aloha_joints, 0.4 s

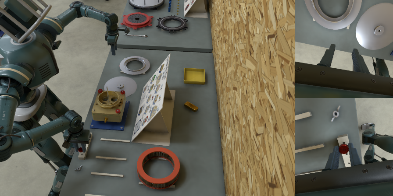R joints 78 78 -95 128 -103 78 -38, 327 -309 880, 0 0 -100, -100 0 0, 23. L joints 71 79 -66 118 89 -97 38, 372 361 983, 0 0 -100, 0 -100 0, 43. Torso joints 400. Base. Camera 743 -1135 2019, -8 72 -68, 99 10 -1
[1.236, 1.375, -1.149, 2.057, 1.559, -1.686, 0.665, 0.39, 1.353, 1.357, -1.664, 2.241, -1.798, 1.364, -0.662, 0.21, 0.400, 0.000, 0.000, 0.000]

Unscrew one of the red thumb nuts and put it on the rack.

[1.236, 1.375, -1.149, 2.057, 1.559, -1.686, 0.665, 0.39, 1.306, 1.340, -1.688, 2.216, -1.850, 1.313, -0.658, 0.00, 0.400, 0.000, 0.000, 0.000]
